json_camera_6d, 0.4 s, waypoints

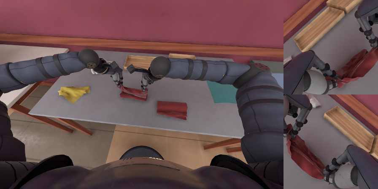R 12 -38 542, -14 69 71, -10 -72 68, 0, tips 14 38 126, 24 48 125, 6 51 126, -10 42 60, -22 40 55. L -128 -62 560, 9 72 69, -41 66 -63, 0, tips 14 -37 125, 24 -47 125, 6 -52 125, -10 -43 56, -22 -42 51. Base. Head 0 54. Camera 583, 0 -58 -81
{"right": {"position": [0.012, -0.038, 0.542], "rotation": [-0.985, -0.023, -0.172, -0.103, -0.723, 0.683], "gripper": 0.000, "thumb": [0.014, 0.038, 0.126], "index": [0.024, 0.048, 0.125], "middle": [0.006, 0.051, 0.126], "ring": [-0.010, 0.042, 0.060], "little": [-0.022, 0.040, 0.055]}, "left": {"position": [-0.128, -0.062, 0.560], "rotation": [0.907, 0.222, -0.357, -0.410, 0.658, -0.632], "gripper": 0.000, "thumb": [0.014, -0.037, 0.125], "index": [0.024, -0.047, 0.125], "middle": [0.006, -0.052, 0.125], "ring": [-0.010, -0.043, 0.056], "little": [-0.022, -0.042, 0.051]}, "base": [0.000, 0.000, 0.000], "head": [-0.001, 0.950]}

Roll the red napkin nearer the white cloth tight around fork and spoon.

{"right": {"position": [0.021, -0.084, 0.568], "rotation": [-0.984, -0.021, -0.175, -0.105, -0.729, 0.676], "gripper": 0.000, "thumb": [0.015, 0.048, 0.122], "index": [0.023, 0.044, 0.123], "middle": [0.006, 0.047, 0.124], "ring": [-0.010, 0.042, 0.060], "little": [-0.021, 0.040, 0.054]}, "left": {"position": [-0.120, -0.109, 0.586], "rotation": [0.907, 0.225, -0.356, -0.410, 0.662, -0.627], "gripper": 0.000, "thumb": [0.016, -0.052, 0.121], "index": [0.022, -0.043, 0.123], "middle": [0.006, -0.047, 0.123], "ring": [-0.010, -0.043, 0.056], "little": [-0.021, -0.042, 0.051]}, "base": [0.000, 0.000, 0.000], "head": [-0.001, 0.949]}
